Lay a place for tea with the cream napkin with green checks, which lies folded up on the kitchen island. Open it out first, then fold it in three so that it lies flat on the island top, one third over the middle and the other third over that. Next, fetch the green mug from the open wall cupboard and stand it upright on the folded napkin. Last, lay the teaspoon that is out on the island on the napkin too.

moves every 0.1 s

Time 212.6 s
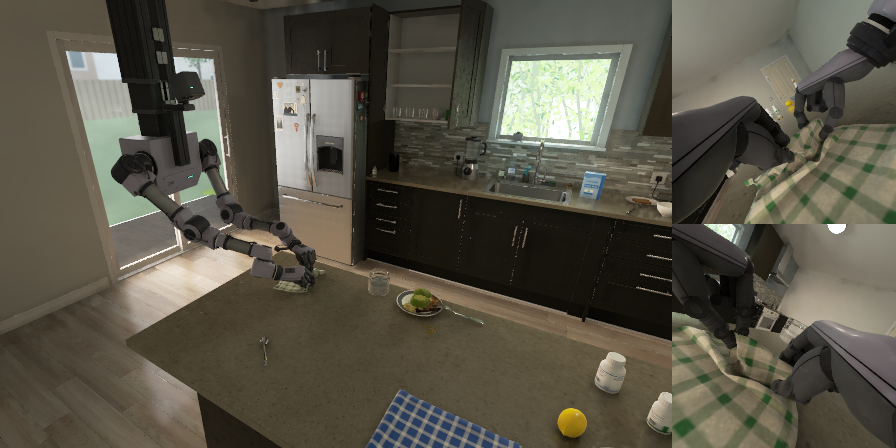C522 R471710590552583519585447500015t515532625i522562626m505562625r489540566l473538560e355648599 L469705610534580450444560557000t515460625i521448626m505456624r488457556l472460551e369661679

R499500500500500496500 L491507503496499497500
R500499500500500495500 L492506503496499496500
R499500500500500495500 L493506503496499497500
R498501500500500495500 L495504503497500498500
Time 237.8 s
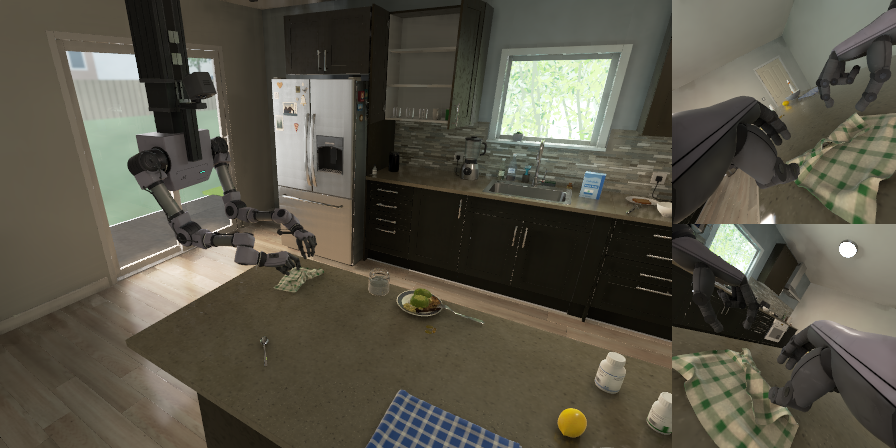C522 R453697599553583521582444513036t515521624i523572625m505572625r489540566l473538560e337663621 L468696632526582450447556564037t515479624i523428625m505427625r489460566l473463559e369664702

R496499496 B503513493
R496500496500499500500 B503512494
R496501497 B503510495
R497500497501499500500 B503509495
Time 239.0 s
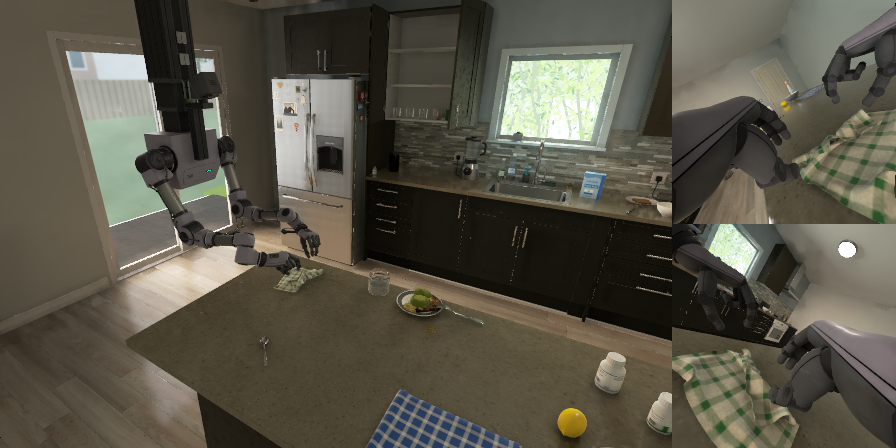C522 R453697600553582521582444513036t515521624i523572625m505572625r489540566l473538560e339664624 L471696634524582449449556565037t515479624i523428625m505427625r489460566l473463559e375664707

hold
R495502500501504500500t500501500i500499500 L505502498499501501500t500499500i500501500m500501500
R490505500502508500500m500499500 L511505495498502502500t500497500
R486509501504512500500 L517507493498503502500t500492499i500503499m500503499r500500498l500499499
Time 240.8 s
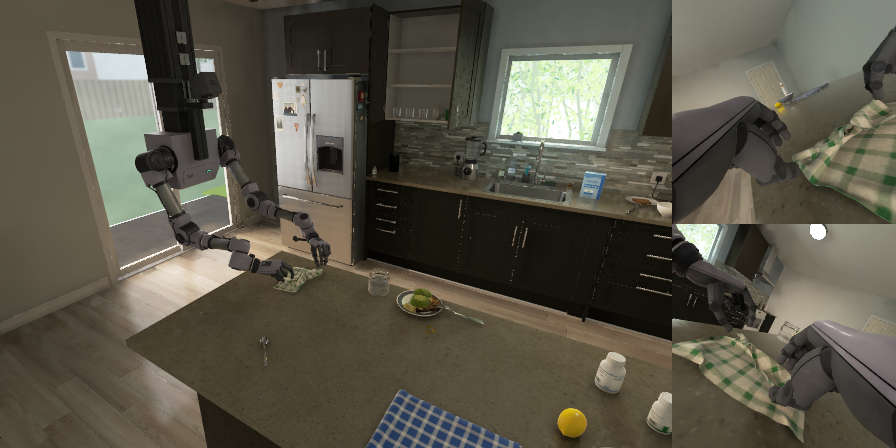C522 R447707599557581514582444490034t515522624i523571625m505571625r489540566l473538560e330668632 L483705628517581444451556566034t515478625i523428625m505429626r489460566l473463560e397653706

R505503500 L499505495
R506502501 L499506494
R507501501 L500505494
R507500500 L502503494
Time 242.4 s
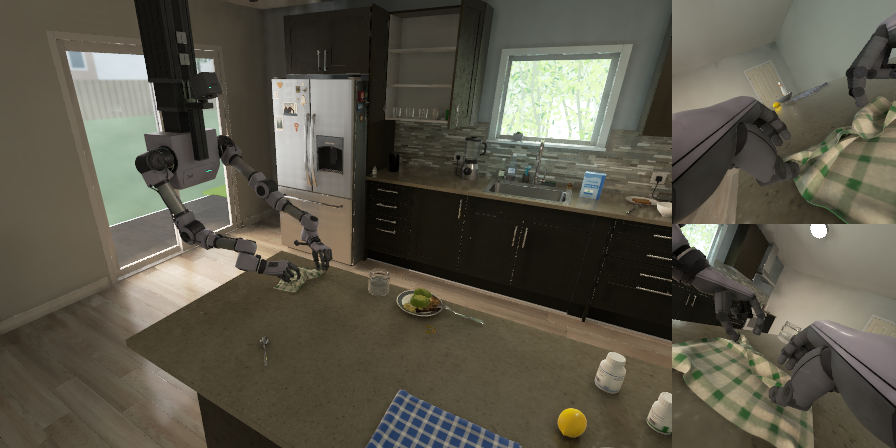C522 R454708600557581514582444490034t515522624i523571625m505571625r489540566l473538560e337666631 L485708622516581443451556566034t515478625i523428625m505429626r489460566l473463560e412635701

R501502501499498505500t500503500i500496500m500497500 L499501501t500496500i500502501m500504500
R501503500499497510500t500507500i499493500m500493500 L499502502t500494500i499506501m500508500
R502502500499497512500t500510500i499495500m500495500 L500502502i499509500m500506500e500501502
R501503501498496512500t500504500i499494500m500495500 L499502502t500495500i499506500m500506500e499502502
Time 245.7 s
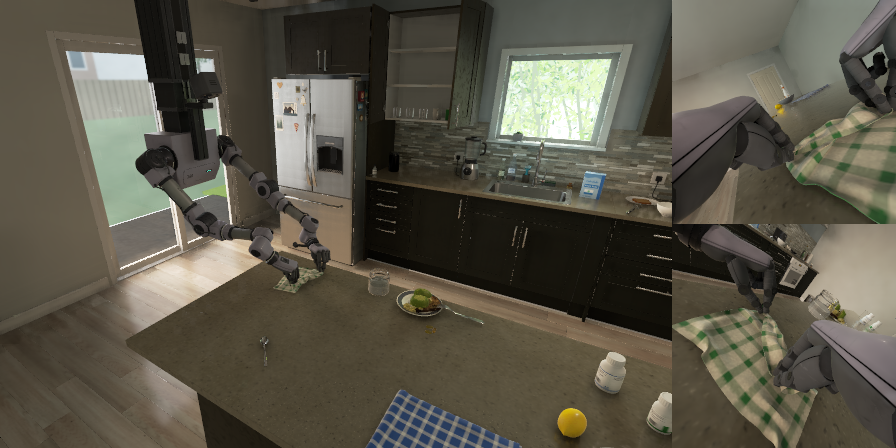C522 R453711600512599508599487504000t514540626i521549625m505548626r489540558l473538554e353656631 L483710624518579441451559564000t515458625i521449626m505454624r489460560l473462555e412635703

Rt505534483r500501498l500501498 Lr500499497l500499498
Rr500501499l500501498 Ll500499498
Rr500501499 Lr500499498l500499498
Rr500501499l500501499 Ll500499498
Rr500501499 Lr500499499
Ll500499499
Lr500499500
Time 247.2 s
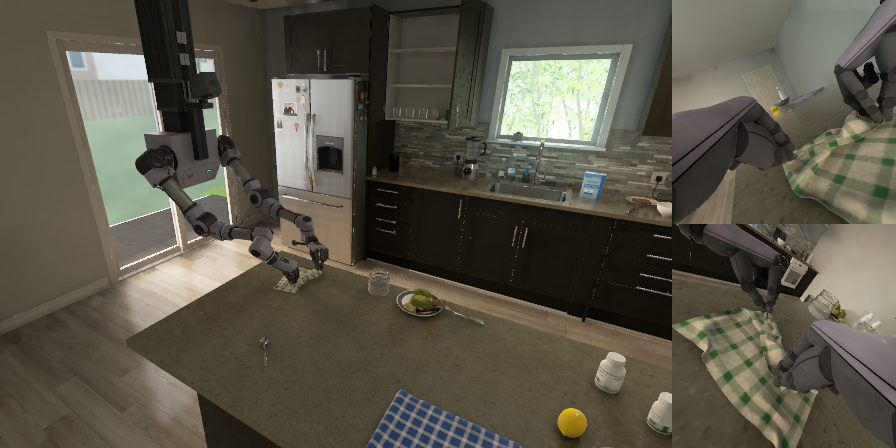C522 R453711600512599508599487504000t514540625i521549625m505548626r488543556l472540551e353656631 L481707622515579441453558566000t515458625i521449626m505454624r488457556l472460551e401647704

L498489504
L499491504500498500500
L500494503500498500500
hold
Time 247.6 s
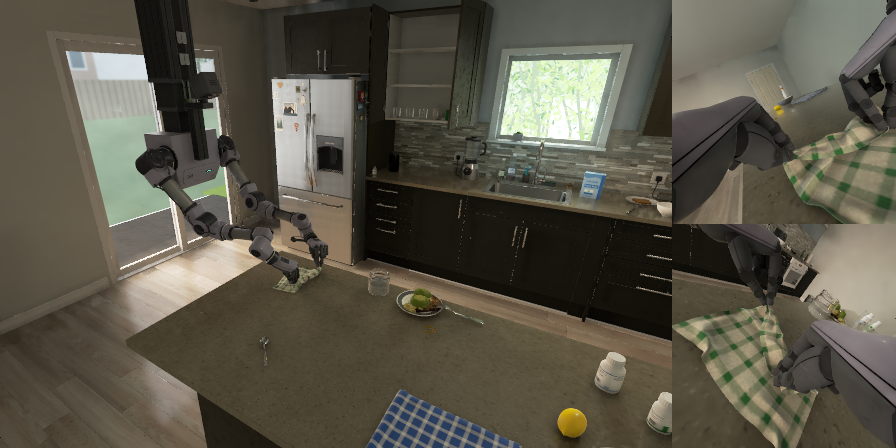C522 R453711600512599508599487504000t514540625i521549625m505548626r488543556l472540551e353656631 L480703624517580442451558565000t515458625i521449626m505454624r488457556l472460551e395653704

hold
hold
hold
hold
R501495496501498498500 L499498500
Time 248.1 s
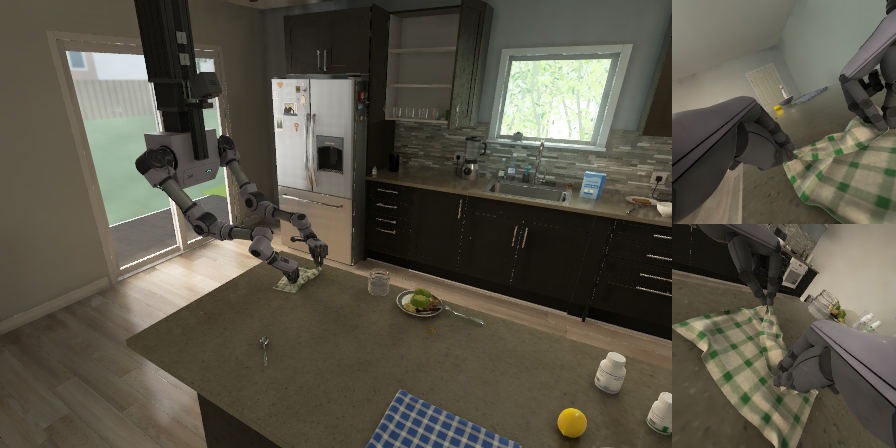C522 R453711600513599508599487505000t514540625i521549625m505548626r488543556l472540551e353656631 L480703624517580442451558565000t515458625i521449626m505454624r488457556l472460551e395653704

R503490492502495496500 L498497500
R504485487502491494500 L497496499500499501500
R505483485503489493500 L496494499
R506481484504489492500 L496493500501499501500
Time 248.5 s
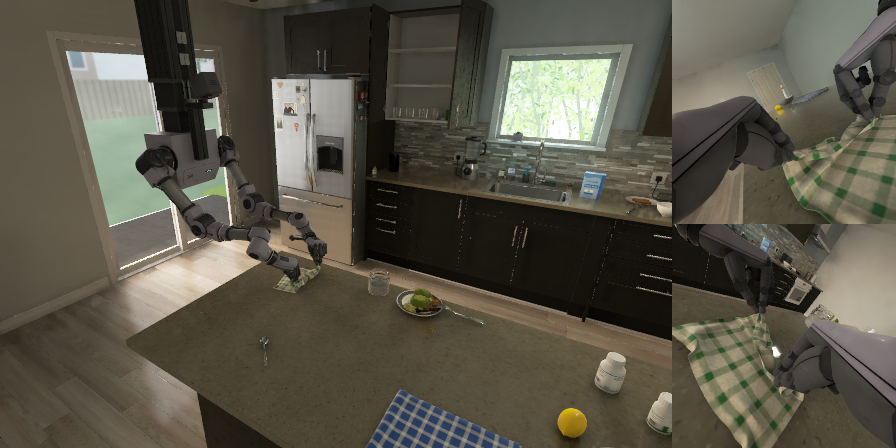C522 R455704595520597513596478517000t514540625i521548625m505548626r488543556l472540551e353655624 L479701624517580443450557565000t515458625i521449626m505454624r488457556l472460551e392655704

R506482485504491492500 L496494500
R507483487504492493500 L496494500501499500500
R508485488504492494500 L496494500
R509485488504493494500 L496494500
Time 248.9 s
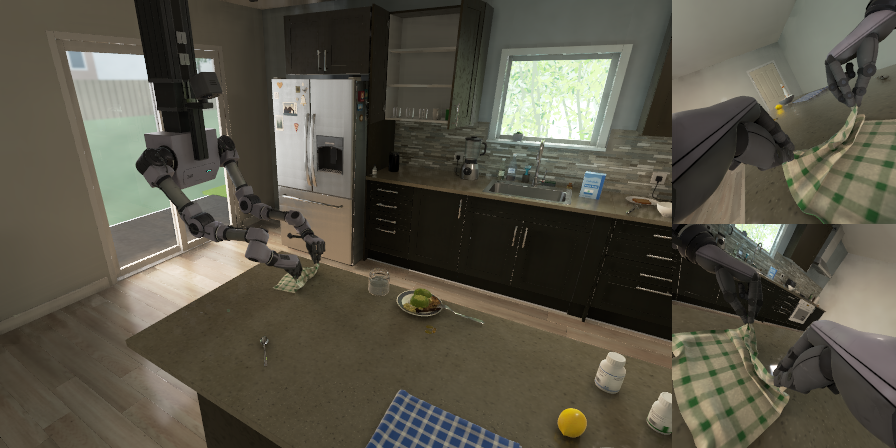C522 R458697590528594522591467527000t514540625i520548625m505548626r488543556l472540551e356650613 L477699624517581444449556565000t515458625i521449626m505454624r488457556l472460551e388657703

R508486488504493494500 L497494500501499501500
R506489491503494495500 L497495500
R505491493503496496500 L498497500
R503496497 L499498500
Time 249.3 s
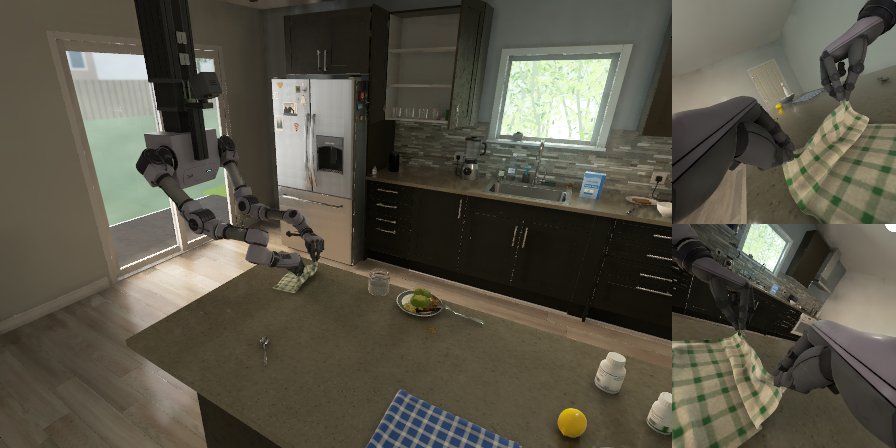C522 R461693586532590528586460532000t514540625i520548625m505548626r488543556l472540551e360642606 L476697624517581445448555565000t515458625i521449626m505454624r488457556l472460551e386657703

R501499499
hold
hold
hold
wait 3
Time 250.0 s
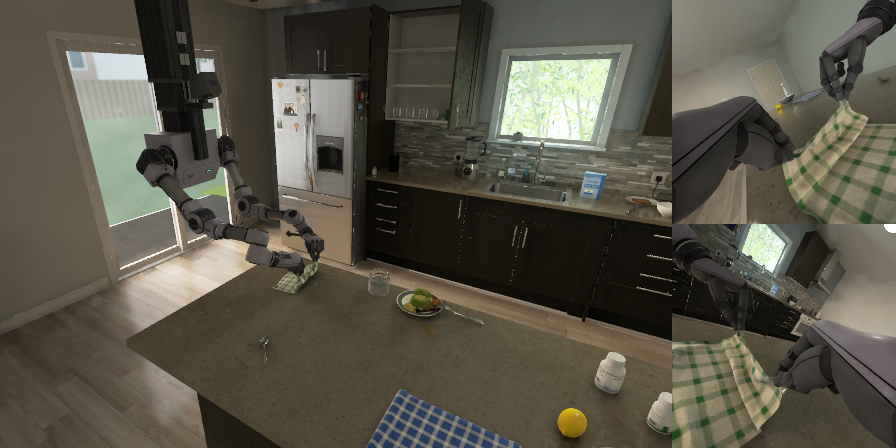C522 R461693586532590528586460531000t514540625i520548625m505548626r488543556l472540551e360642605 L476697624517581445448555565000t515458625i521449626m505454624r488457556l472460551e386657703

hold
hold
hold
hold
hold
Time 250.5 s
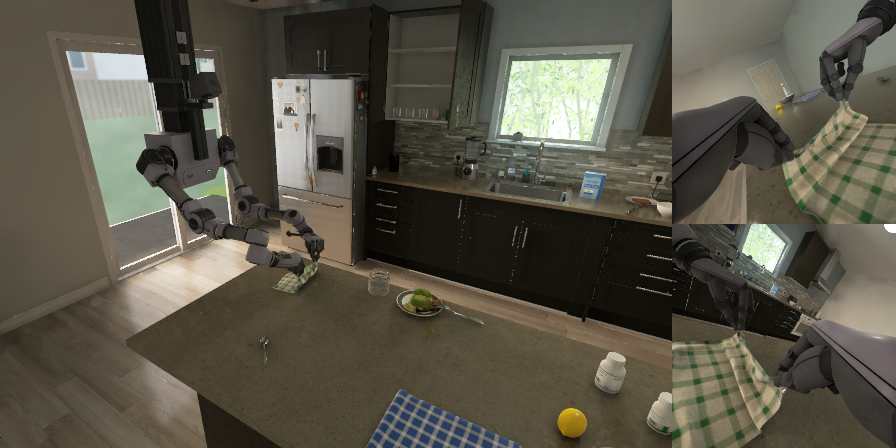C522 R461693586532590528586460531000t514540625i520548625m505548626r488543556l472540551e360642605 L476697624517581445448555565000t515458625i521449626m505454624r488457556l472460551e386657703

hold
hold
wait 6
B504492507
B511479518
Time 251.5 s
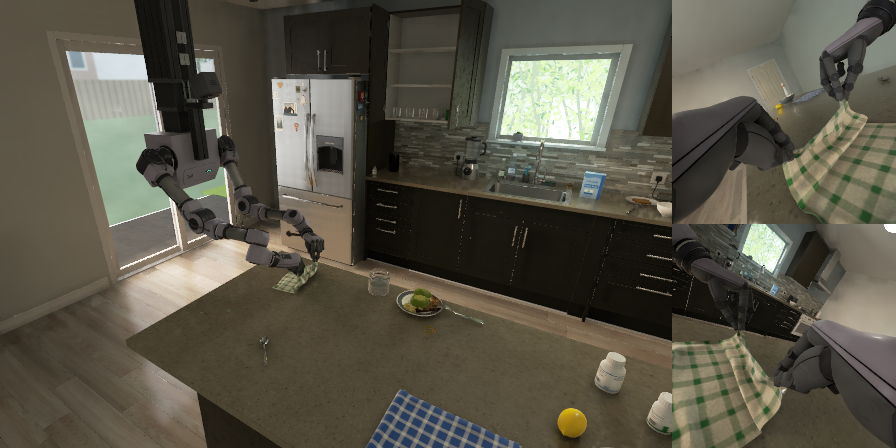C522 R462693587532590529586460532000t514540625i520548625m505548626r488543556l472540551e360642604 L476697625517582445448555565000t515458625i521449626m505454624r488457556l472460551e386657702

B517467528
B519464531
B516470527
B509483516
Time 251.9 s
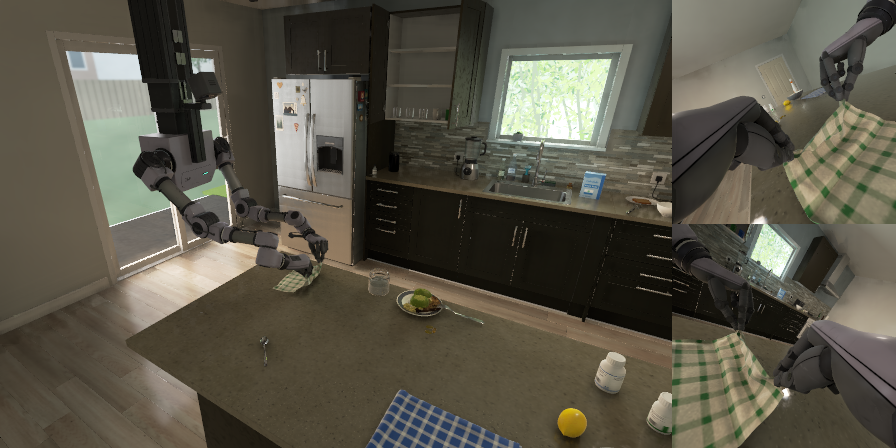C522 R471693583529591531583460539000t514540625i520548625m505548626r488543556l472540551e368642593 L482696621522581446442555560000t515458625i521449626m505454624r488457556l472460551e385657692

hold
hold
hold
hold
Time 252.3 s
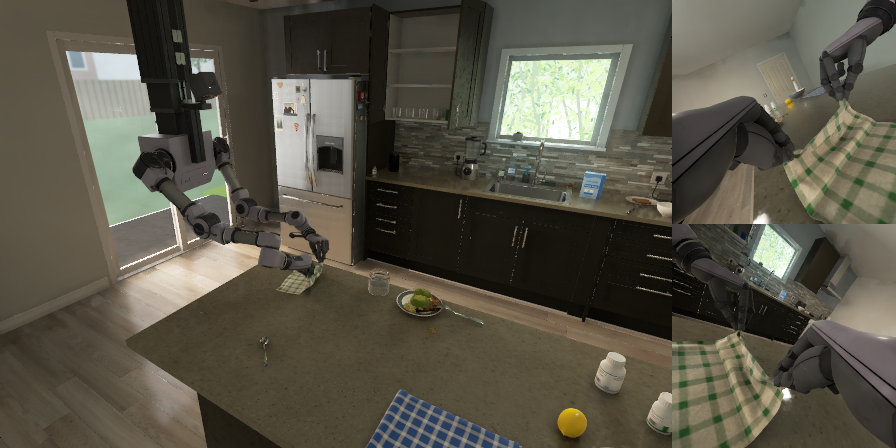C522 R472693583529590531583460540000t514540625i520548625m505548626r488543556l472540551e369642592 L483697622522582447442555560000t515458625i521449626m505454624r488457556l472460551e385658692

hold
hold
R500503498501502498500 L503502501
R501507496502504497500 L506504501
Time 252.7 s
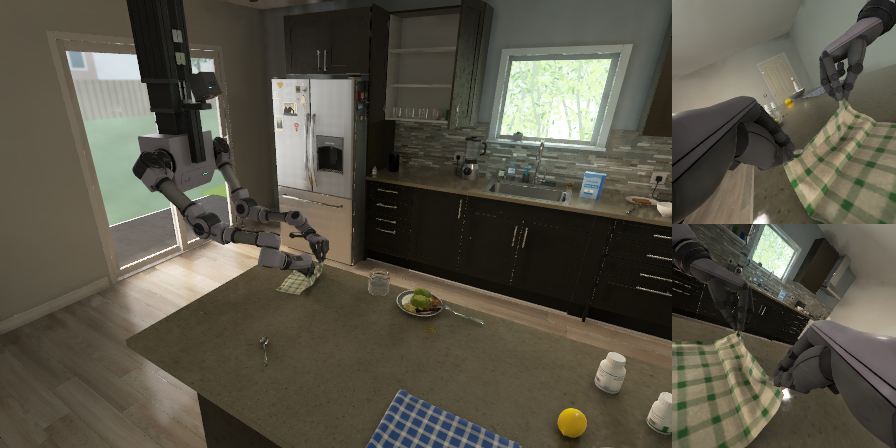C522 R472693583530590531583459538000t514540625i520548625m505548626r488543556l472540551e369642592 L483697622522581447442555560000t515458625i521449626m505454624r488457556l472460551e386657692

R501511495503506495500 L508505501499499499500
R502512495504508494500 L509506501
R501513495504508493500 L508507501499500499500
R502511496504506493500 L507508502498501498500
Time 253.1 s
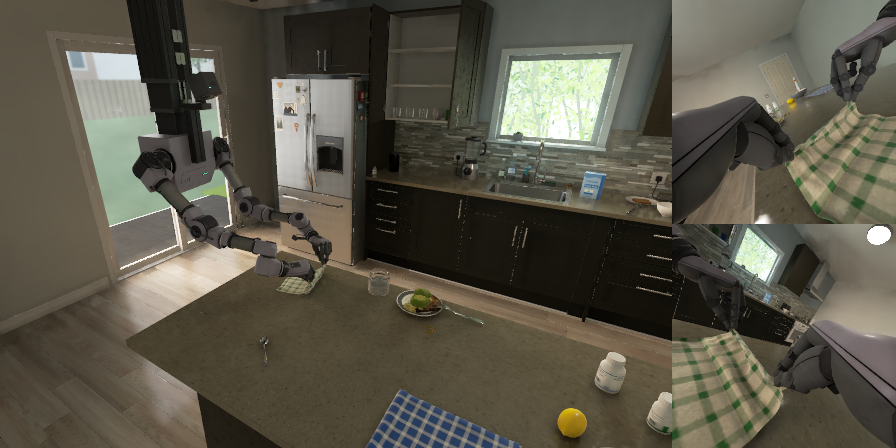C522 R473698581541585532582450528000t514540625i520548625m505548626r488543556l472540551e366645591 L487700622524581446442557559000t515458625i521449626m505454624r488457556l472460551e390655693

R502512496503505493500 L506508501498501498500
R502510497503505492500 L506508501498501498500
R501509498503504494500 L505505501498501499500
R501506498502503496500 L503504501499501499500
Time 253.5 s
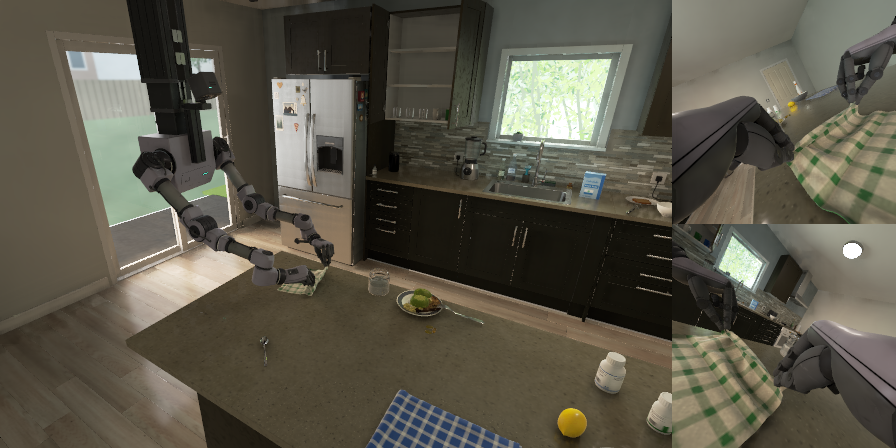C522 R474702580551579533578441519000t514540625i520548625m505548626r488543556l472540551e366643589 L489703623525578443445560558000t515458625i521449626m505454624r488457556l472460551e396652695

L502502500
R500501500500501499500
hold
hold
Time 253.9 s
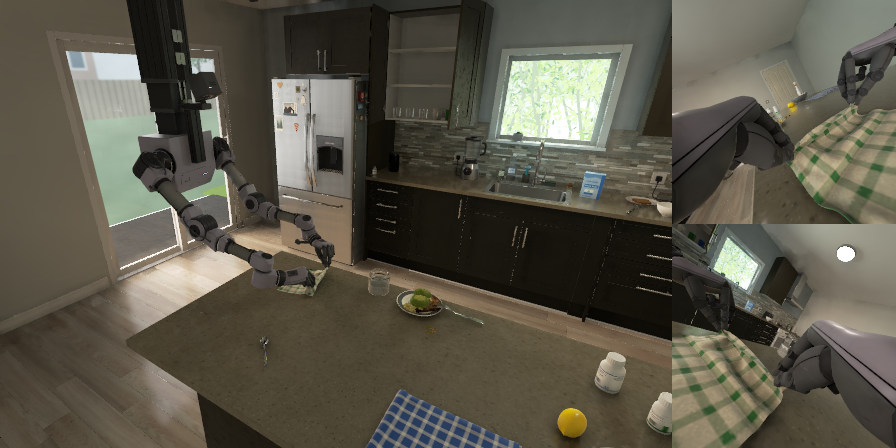C522 R475703579554578532578439517000t514540625i520548625m505548626r488543556l472540551e367643588 L490703623525578442445561558000t515458625i521449626m505454624r488457556l472460551e397651695

hold
R498500499501500498500 L499502502499500500500
R494501498501500497500 L498504504498500499500
R490501499501500497500 L495506507498500499500
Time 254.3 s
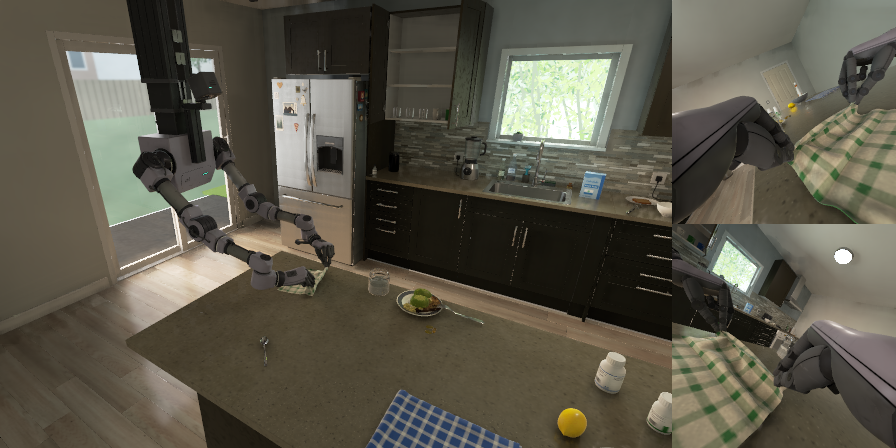C522 R474703579555577533576438517000t514540625i520548625m505548626r488543556l472540551e365644588 L490704623525577442446561557000t515458625i521449626m505454624r488457556l472460551e397652696

R488500502501501497500 L493505508497499498500
R486500503501501497500 L491504507
R486500503 L490503507498499498500
R487500502501500498500 L489501506498500498500
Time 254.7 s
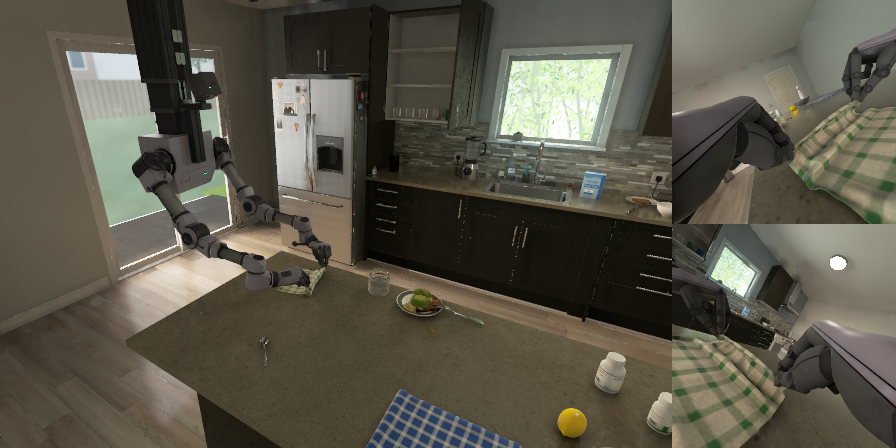C522 R469703581558574534574435515000t514540625i520548625m505548626r488543556l472540551e356653591 L486705626528574439447565554000t514458625i521448626m505454624r488457556l472460551e392657699

R487501502501500498500 L489501506498500499500
R487502502500501498500 L489502506498499499500
R487502502500501498500 L489502506498499498500
R489502502 L490501505
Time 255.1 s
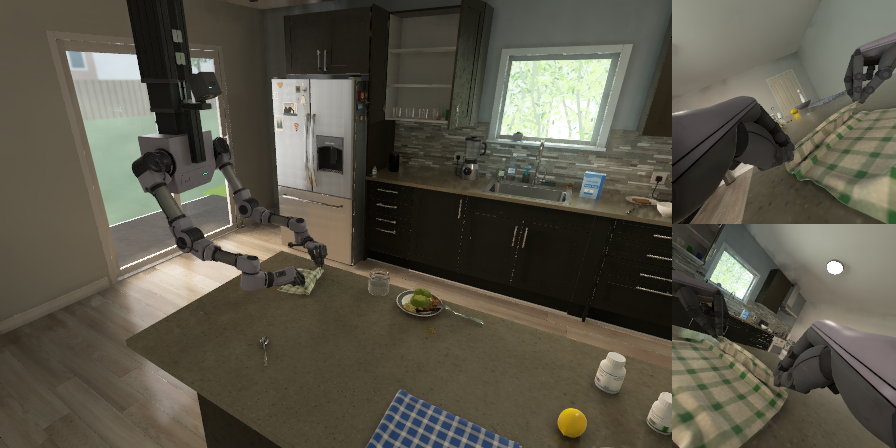C522 R463703583561572534572432514000t514540625i520548625m505548626r488543556l472540551e349659593 L481706628530572437448568552000t514458625i521449626m505454624r488457556l472460551e385661701

R492501500500500499500 L494501504499500499500
R496500499500500499500
L500500502
hold
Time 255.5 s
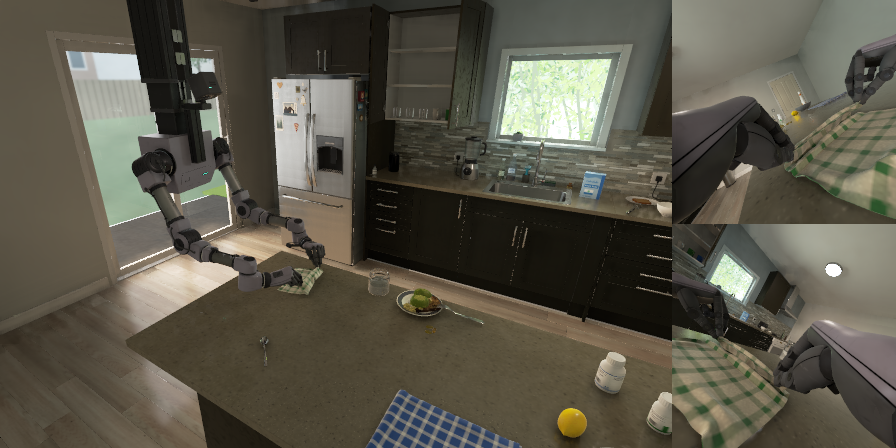C522 R461704583561571534571431514000t514540625i520548625m505548626r488543556l472540551e346660593 L479706628530571436448569551000t514458625i521449626m505454624r488457556l472460551e383662702

hold
R498501499500501500500 L499500502
R495503500 L497501502
R491505502500502500500 L494503503
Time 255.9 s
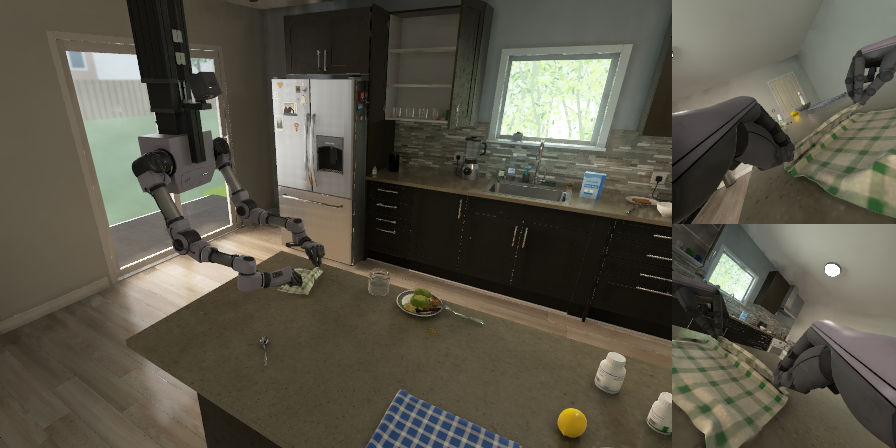C522 R461704584562571534571431514000t514540625i520548625m505548626r488543556l472540551e345661594 L478706629530571436448569551000t514458625i521449626m505454624r488457556l472460551e382663702

R490506502500503500500 L492504503
R490507503499503500500 L492504503
R490508502499502500500 L493505503501499499500
R491509502499502500500 L493505503
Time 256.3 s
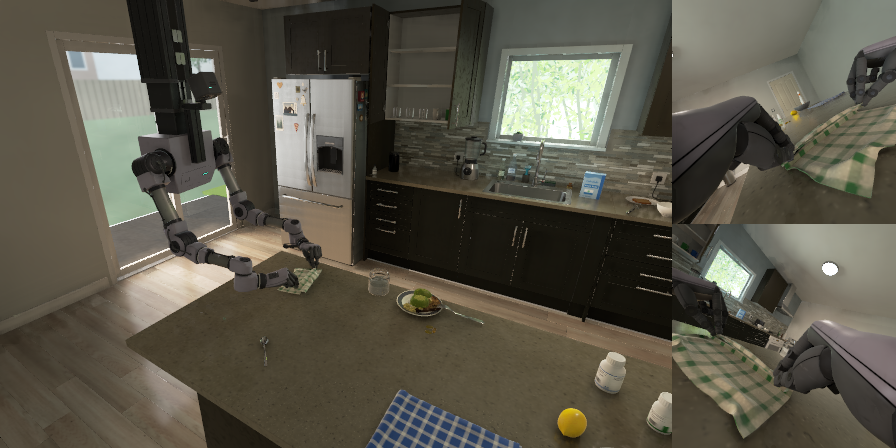C522 R457707585563571531572431511000t514540625i520548625m505548626r488543556l472540551e340664596 L475708630531571436448569551000t514458625i521449626m505454624r488457556l472460551e379665703

R492510501499502500500 L493505503501500499500
R494508501499502500500 L495505503
R495505501 L497504502
R497502500
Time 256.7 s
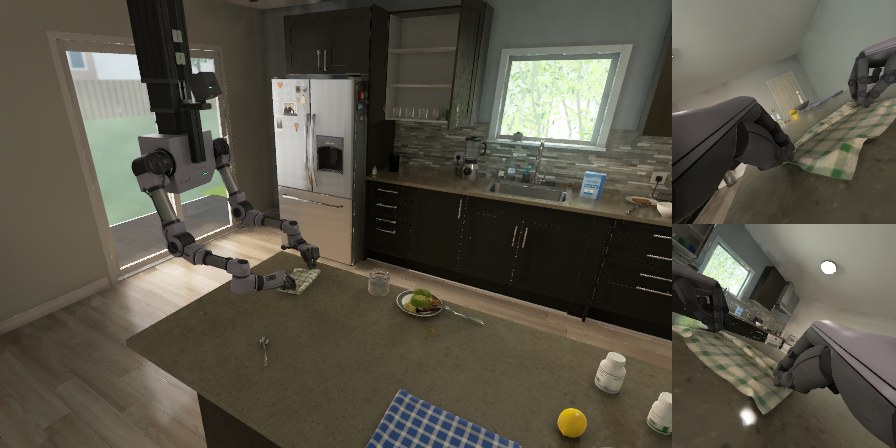C522 R454710586564571529572432510000t514540625i520548625m505548626r488543556l472540551e337666598 L472710630531571437449569552000t514458625i521449626m505454624r488457556l472460551e376666704

R499501499
hold
hold
R502499498 L503499500
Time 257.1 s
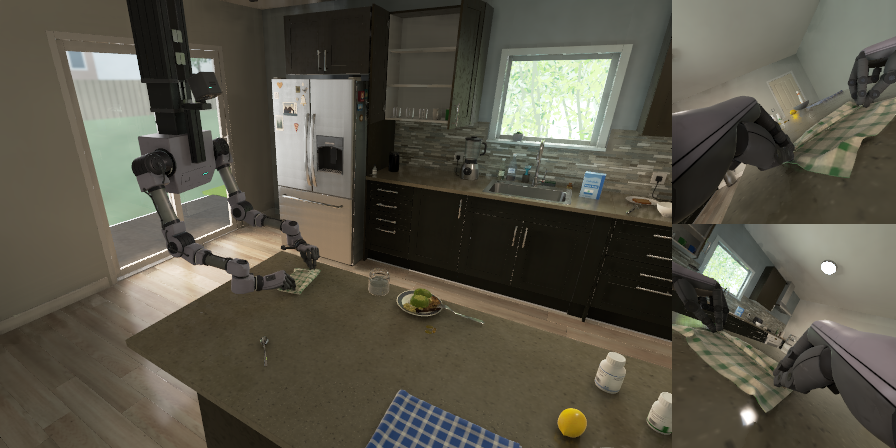C522 R454710586564571529572432510000t514540625i520548625m505548626r488543556l472540551e337666598 L472711630531571437449569552000t514458625i521449626m505454624r488457556l472460551e376666704

R505497497 L505497499
R508495496 L508496498
R510494495 L510496497
R511495495 L511496497
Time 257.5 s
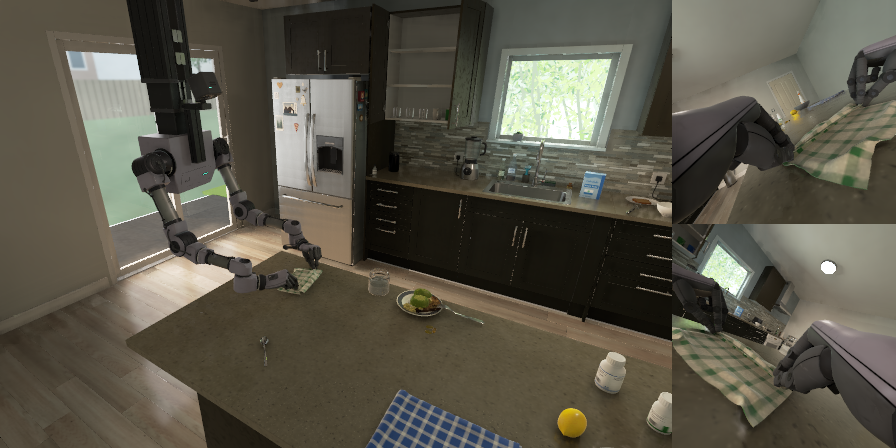C522 R457709585564571529572432510000t514540625i520548625m505548626r488543556l472540551e340665597 L475709629531571437449569552000t514458625i521449626m505454624r488457556l472460551e379664703

R511495495 L511497498
R511496495 L510498498
R511498495 L510499497
R510499495 L509499498
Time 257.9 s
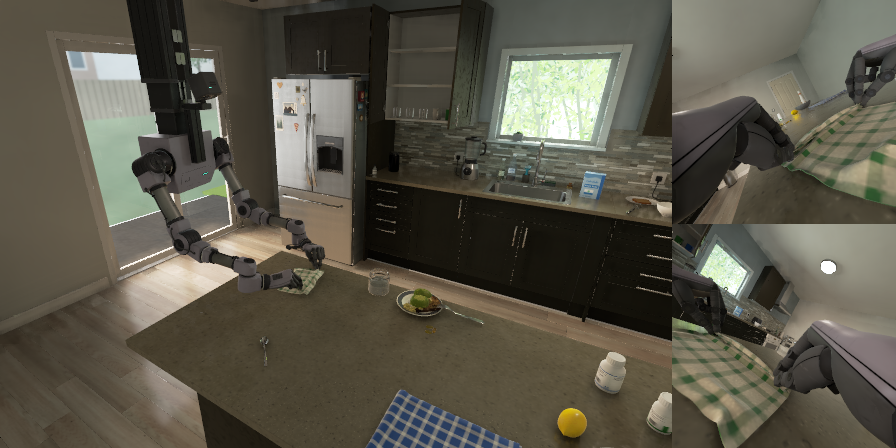C522 R461707583564571529572431510000t514540625i520548625m505548626r488543556l472540551e345662595 L479709628531571437449569552000t514458625i521449626m505454624r488457556l472460551e384662702

R507499496 L507499499
R503500498
hold
hold
hold
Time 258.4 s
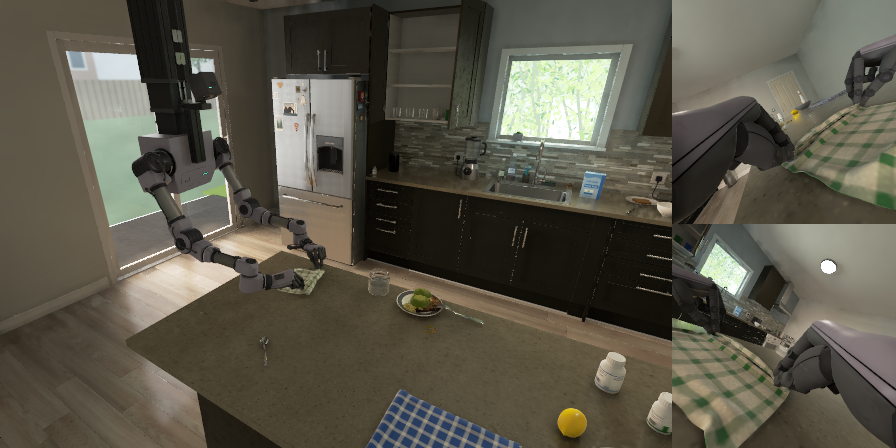C522 R463707583564571529572431510000t514540625i520548625m505548626r488543556l472540551e347660594 L480709627531571437449569552000t514458625i521449626m505454624r488457556l472460551e386661701

R497498500 L498499501
R494495502 L495497502
R492494503 L492497502
R493494503 L492497502
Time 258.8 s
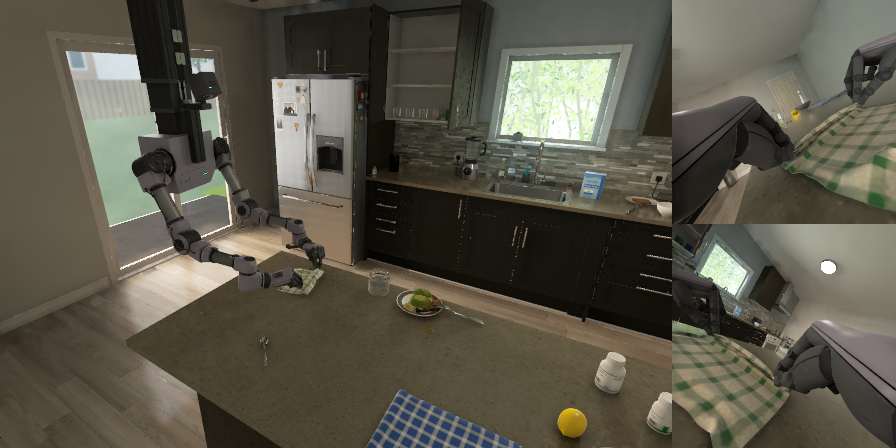C522 R461706584563572529572432510000t514540625i520548625m505548626r488543556l472540551e344662596 L478708628531571437449568552000t514458625i521449626m505454624r488457556l472460551e383662702

R496496501 L496498501
hold
R500499500
L500499500
